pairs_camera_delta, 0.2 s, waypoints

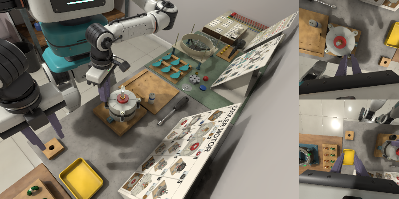R -268 108 458, -13 63 76, 69 -50 53, 39. L -176 -13 674, -14 63 76, -30 71 -64, 16. Base. Camera 654, 13 -63 -76

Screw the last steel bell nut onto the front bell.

R: position x=+0 y=+0 z=+0 | L: position x=+0 y=+0 z=+0 rotation rx=+3.9 ry=-18.3 rz=-22.2 | base forward=+0 left=+0 turn_left=+0.0
